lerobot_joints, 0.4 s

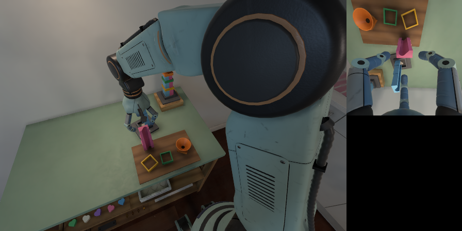R joints -21 13 101 -3 59 -40, 426 164 209, 0 0 -100, 46 89 0, 70, tips 0 -43 147, 38 22 147, -37 22 146. Torso joints 280. Base. Camera 44 181 667, 60 -25 -76, -38 -92 0
{"j1.pos": -21.4, "j2.pos": 12.7, "j3.pos": 101.2, "j4.pos": -3.4, "j5.pos": 59.0, "j6.pos": -39.9, "grip.pos": 49, "thumb_x.pos": 0.0, "thumb_y.pos": -42.8, "thumb_z.pos": 146.7, "index_x.pos": 37.9, "index_y.pos": 21.9, "index_z.pos": 146.9, "middle_x.pos": -37.2, "middle_y.pos": 21.6, "middle_z.pos": 146.5, "t1.pos": 280.0, "forward.pos": 0.0, "left.pos": 0.0, "turn_left.pos": 0.0}

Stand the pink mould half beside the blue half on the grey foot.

{"j1.pos": -21.4, "j2.pos": 13.3, "j3.pos": 101.6, "j4.pos": -3.4, "j5.pos": 58.0, "j6.pos": -40.0, "grip.pos": 49, "thumb_x.pos": 0.0, "thumb_y.pos": -43.3, "thumb_z.pos": 146.7, "index_x.pos": 37.6, "index_y.pos": 21.7, "index_z.pos": 146.9, "middle_x.pos": -37.6, "middle_y.pos": 22.1, "middle_z.pos": 146.4, "t1.pos": 280.0, "forward.pos": -0.2, "left.pos": -0.2, "turn_left.pos": 0.0}
